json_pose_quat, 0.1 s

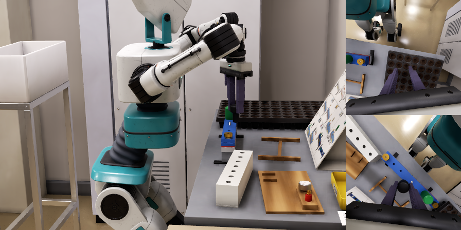R 339 -82 160, 1 -1 -100, -53 84 -1, 38. L 329 293 172, 0 0 -100, -24 97 0, 38. Base. Camera 252 -1898 615, -7 96 -25, 100 7 -3
{"right": {"position": [0.339, -0.082, 0.160], "rotation": [0.002, -0.278, 0.960, -0.004], "gripper": 0.038}, "left": {"position": [0.329, 0.293, 0.172], "rotation": [0.002, -0.120, 0.993, 0.002], "gripper": 0.038}, "base": [0.000, 0.000, 0.000]}

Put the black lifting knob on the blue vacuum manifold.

{"right": {"position": [0.322, -0.054, 0.162], "rotation": [0.002, -0.380, 0.925, 0.000], "gripper": 0.000}, "left": {"position": [0.330, 0.293, 0.171], "rotation": [0.002, -0.120, 0.993, 0.001]}}
